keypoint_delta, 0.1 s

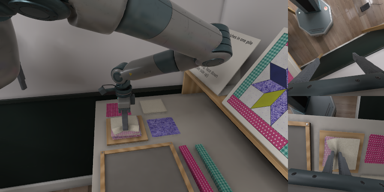R -79 557 674, 0 100 0, -11 0 99, 16. L -604 405 767, 0 100 0, -99 0 15, 128. Base. Camera 598, 1 51 86, 100 -1 0

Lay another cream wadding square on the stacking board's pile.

R500501498501500495500499504 L500500500 B500500500
